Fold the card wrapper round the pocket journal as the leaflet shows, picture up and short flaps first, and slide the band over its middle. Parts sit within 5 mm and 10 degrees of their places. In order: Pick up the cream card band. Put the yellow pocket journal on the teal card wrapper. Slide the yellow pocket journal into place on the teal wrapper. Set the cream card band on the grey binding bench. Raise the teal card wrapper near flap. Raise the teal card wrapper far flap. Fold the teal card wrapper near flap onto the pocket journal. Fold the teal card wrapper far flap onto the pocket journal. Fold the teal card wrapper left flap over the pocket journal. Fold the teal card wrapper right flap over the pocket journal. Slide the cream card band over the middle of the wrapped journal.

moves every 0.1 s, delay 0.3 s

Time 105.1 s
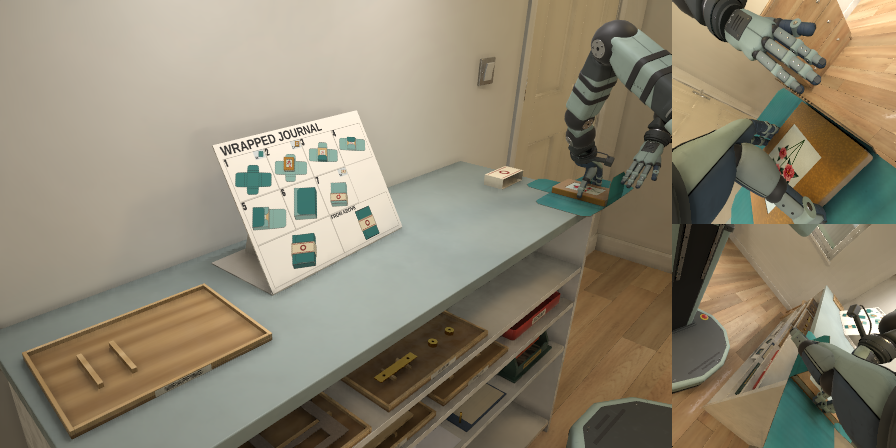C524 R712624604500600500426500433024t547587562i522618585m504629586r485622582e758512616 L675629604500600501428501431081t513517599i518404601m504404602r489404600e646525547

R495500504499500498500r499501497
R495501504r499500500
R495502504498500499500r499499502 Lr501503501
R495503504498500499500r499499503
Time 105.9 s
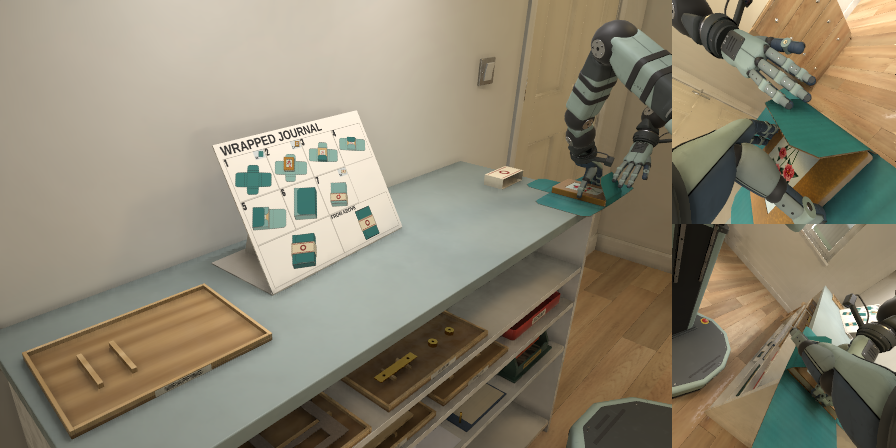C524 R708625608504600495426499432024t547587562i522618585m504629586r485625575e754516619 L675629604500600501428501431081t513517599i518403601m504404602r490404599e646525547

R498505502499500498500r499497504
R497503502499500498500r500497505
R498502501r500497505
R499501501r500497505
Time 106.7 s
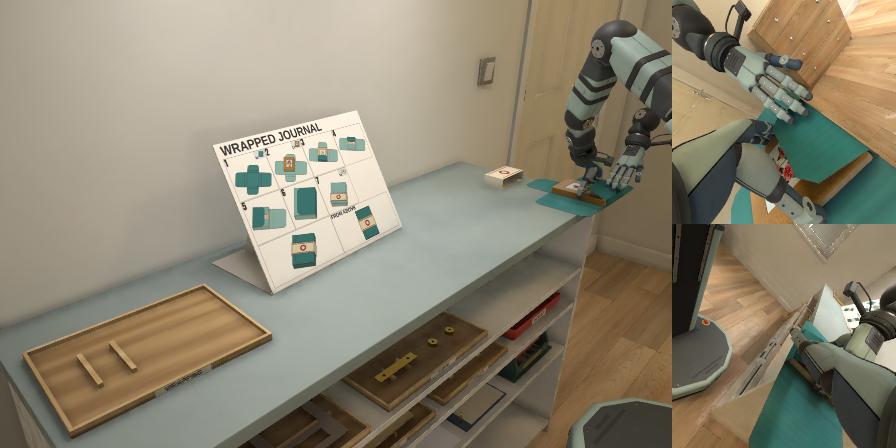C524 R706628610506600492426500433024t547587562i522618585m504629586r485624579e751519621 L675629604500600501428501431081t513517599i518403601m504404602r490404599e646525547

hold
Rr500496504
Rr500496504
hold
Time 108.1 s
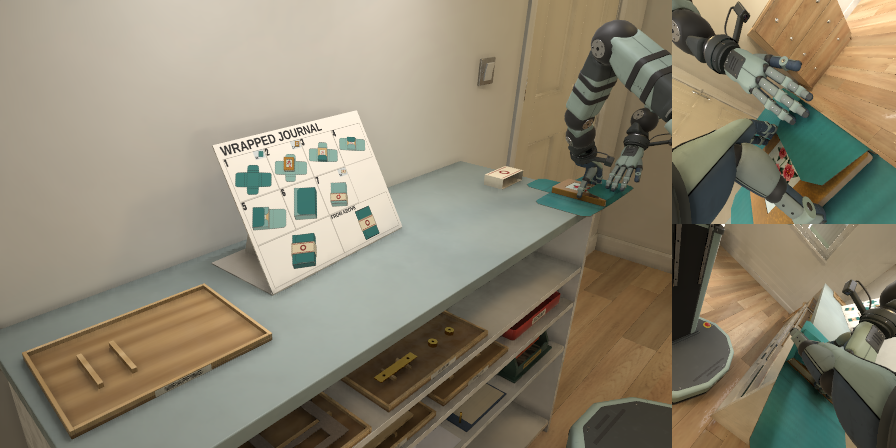C524 R706629610509599490426500433024t547587562i522618585m504629586r485621582e750520622 L675629604500600501428501431081t513517599i518403601m504404602r490404599e646525547

R499500500496501496500r499499502
R500500499497500497500r499499501
R500500499498500497500
Rr499498502
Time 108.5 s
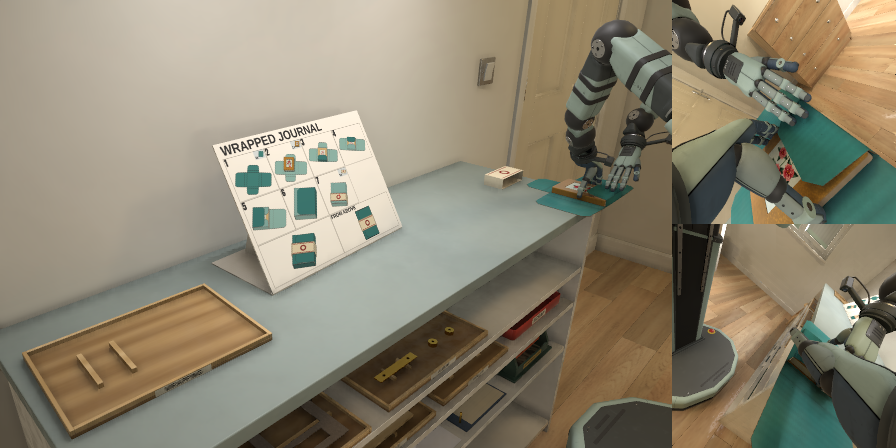C524 R706629610514598484426499433024t547587562i522618585m504629586r486622582e748521623 L675629604500600501428501431081t513517599i518403601m504404602r490404599e646525547

R500500500499500499500i500499500r498499500
Ri500502497r498499501
hold
Rr499499501
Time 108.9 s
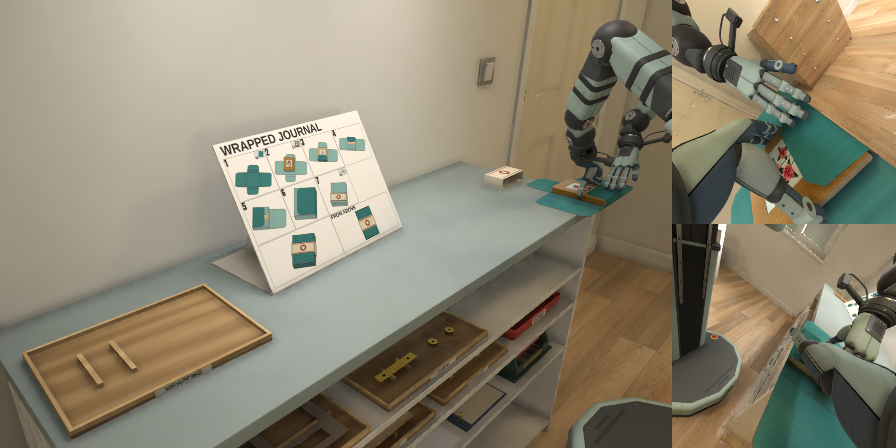C524 R706629610517597481426500433024t547587562i522618585m504629586r486622582e747522623 L675629604500600501428501431081t513517599i518403601m504404602r490404599e646525547

hold
R500498499501500500500 Lt500478506i500513505m499507502r499503501
R501497498
R502494499502500501500
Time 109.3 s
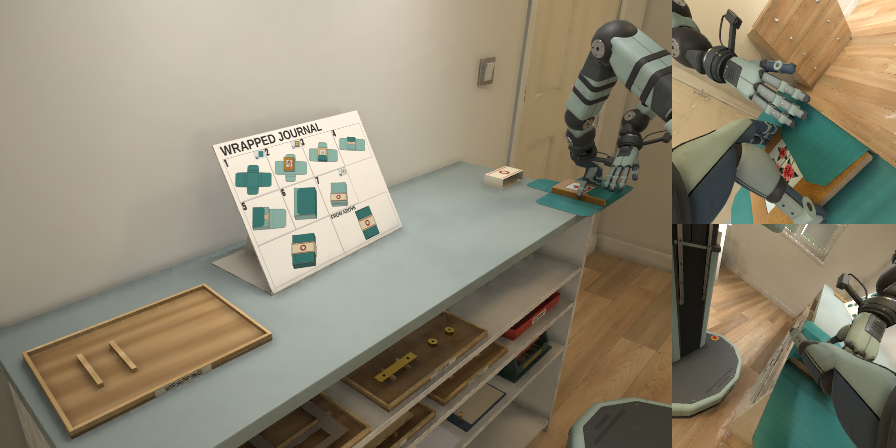C524 R707629610517597480426499433024t547587562i522618585m504629586r485621582e747522623 L675629604500600501428501431081t513517599i518403601m504404602r490404599e646525547

R504490499504500503500
R506488501505500504500r500499501
R507487503505500503500e515490493
R509489507504500503500r500499501
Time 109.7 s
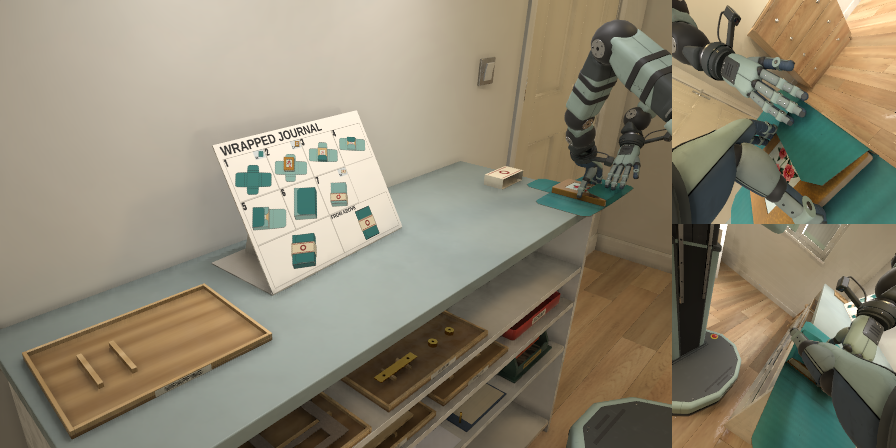C524 R707626611515598483426500433024t547587562i522618585m504629586r484621582e749519622 L675629604500600501428501431081t513518600i518403601m503404602r489404599e646525547

R510492510503500503500r501500500
R511495512503500502500r500501500
R511495512503500502500r500501499
R511495511503500502500
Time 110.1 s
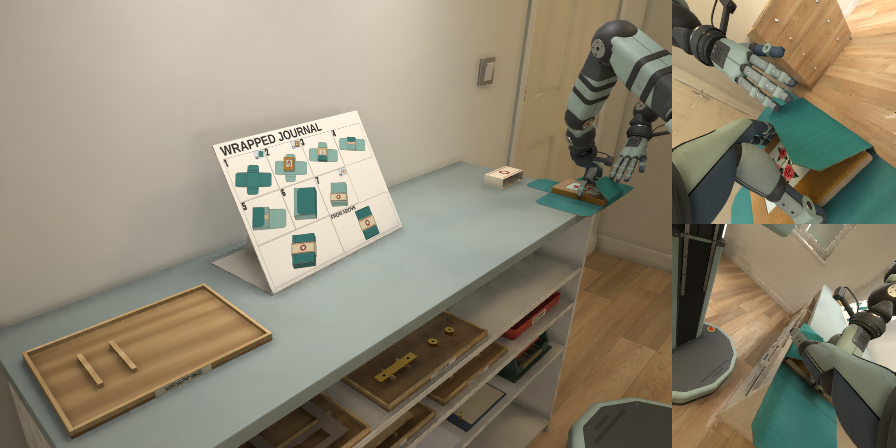C524 R711622614510599489426500433024t547587562i522618585m504629586r485621583e756516619 L675629604500600501428501431081t513518600i518403601m503404602r489404599e646525547

R511495512503500502500i500499500r500501499
R510496512503500502500i501502497r500502498
R509495510502500502500
R507496507502500502500r500501498
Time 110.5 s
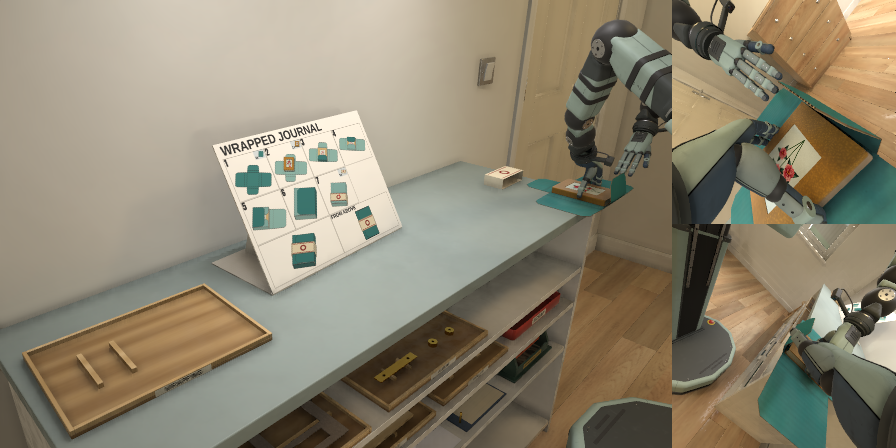C524 R715620619507600493426500433024t547587562i522618585m504629586r485620584e759514618 L675629604500600501428501431081t513518600i518403601m503404602r489404599e646525547

R504497504i500503496
R501499502
R500499500r500501499
Rr500502498
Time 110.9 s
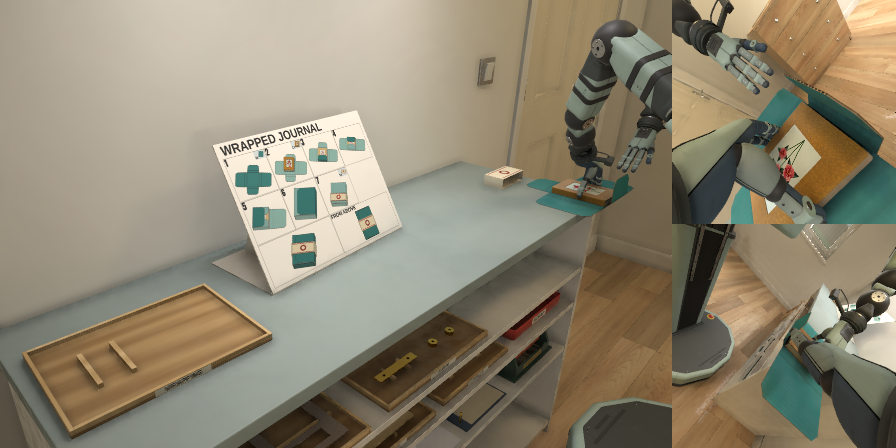C524 R718619623504600496426500433024t547587562i523618585m504629586r485622582e763514616 L675629604500600501428501431081t513518600i518403601m503404602r489404599e646525547

Rr500501498
Rt501500500 Li500513504m501506501r501503501
Rt506492503
Rt509490504
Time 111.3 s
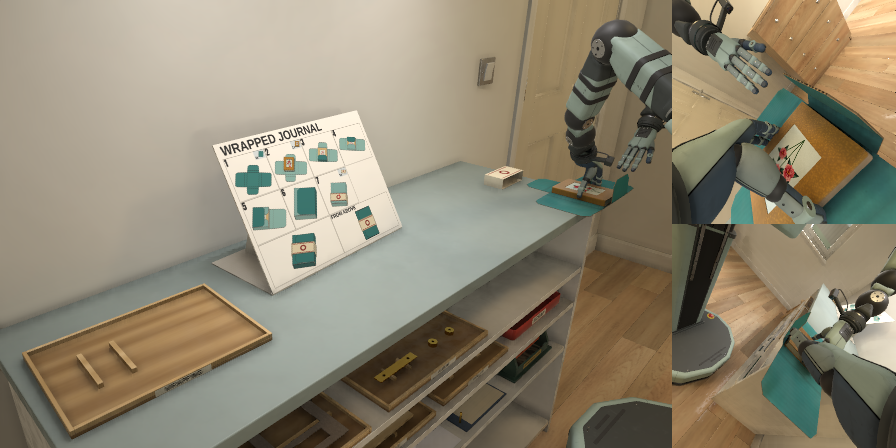C524 R719619624504600496426500433024t547587562i522618585m504629586r485622582e763513616 L675629604500600501428501431081t513518600i518403601m503404602r489404599e646525547

Rt526479504
Rt531473501
Rt527469502
Rt517463504
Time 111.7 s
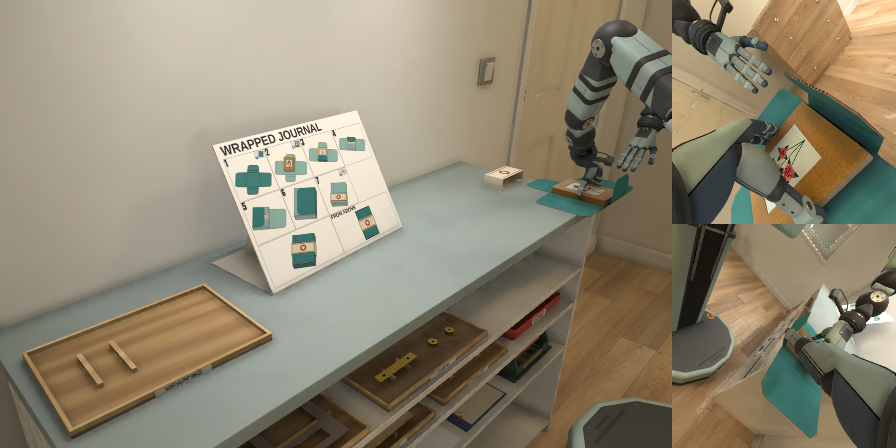C524 R719619624504600496426500433034t558577566i522618585m504629586r485622581e763513616 L675629604500600501428500431081t513518600i518404601m504404602r490404599e646525547

Rt509463505
Rt503464505
Rt497467505
Rt493469503
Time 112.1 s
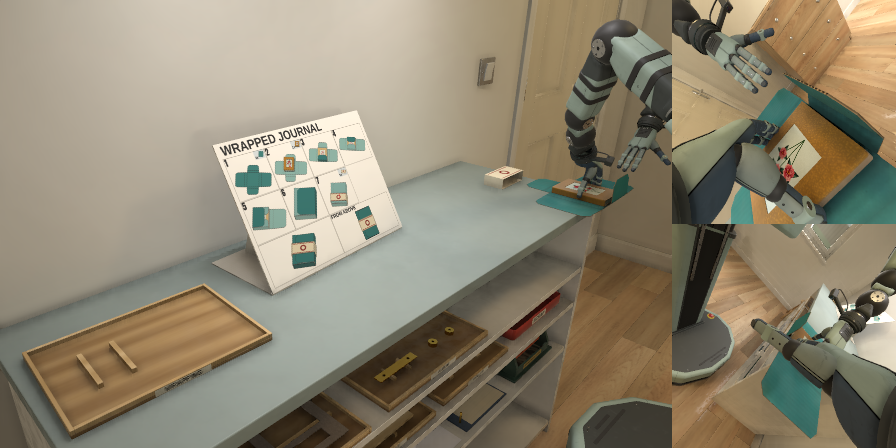C524 R719619624504600496426500433069t586542570i522618584m504629586r485622581e763513616 L675629604500600501428500431081t513518600i518404601m504404602r490404599e646525547

Rt491469501
Rt490473498
Rt491481500
R499500500t488489504
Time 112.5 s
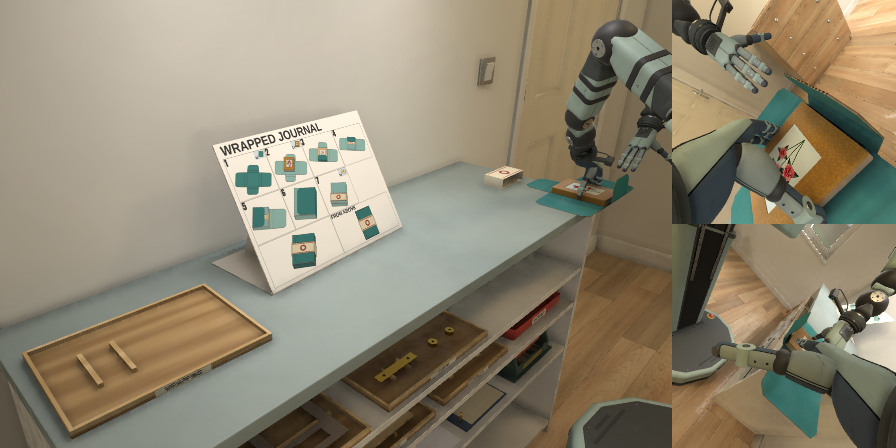C524 R719619624504600496426500433081t581496576i522618584m504629586r485622581e763513616 L675629604500600501428500431081t513518600i518404601m504404602r490404599e646525547

R497500502500501500500t489494506
R493501506501502501500t485493507
R489502511501503501500t482495508
R485503515501503501500t482495507
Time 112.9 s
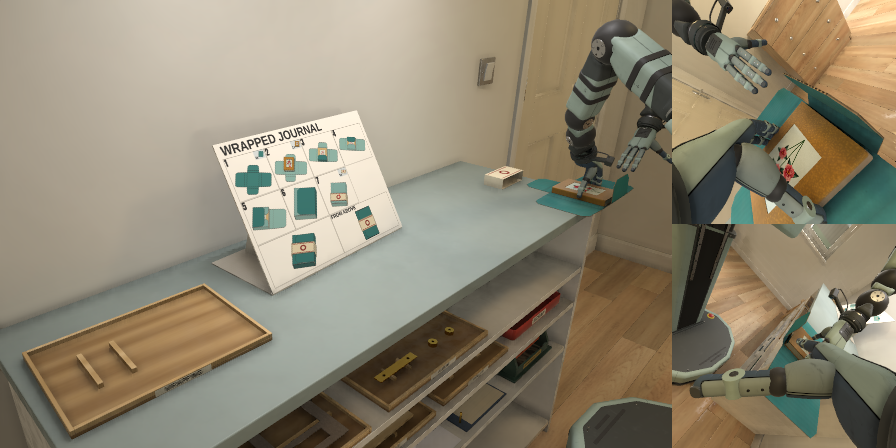C524 R718619624504600496426500433081t568479581i522618584m504629586r485622581e763514617 L675629604500600501428500431081t513518600i518404601m504404602r490404599e646525547

R483503518501504501500t481496506
R482503519502504501500t480498505
R483504519502504501500t481498504
R482503519502504501500t480499502
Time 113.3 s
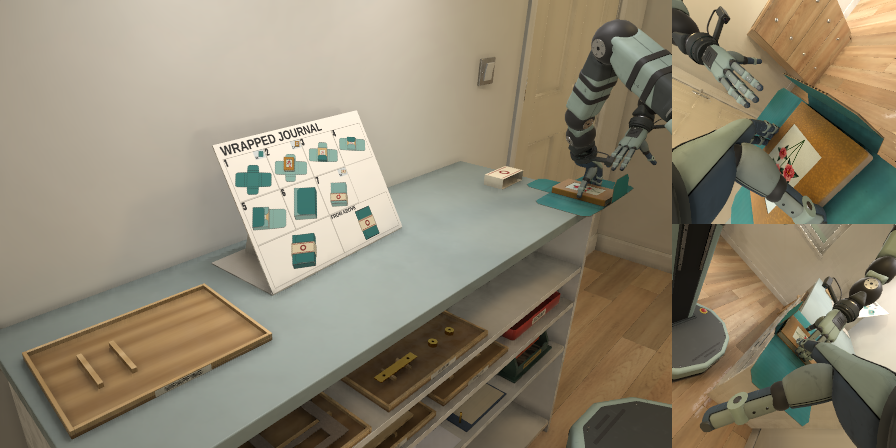C524 R713620630502600497423500436081t550475590i522619584m504629586r485622581e762516619 L675629604500600501428500431081t513518600i518404601m504404602r490404599e646525547

R481502519501505501500t481500501
R480502519501505501500
R480504518501505501500t493500500
R479505517501506501500
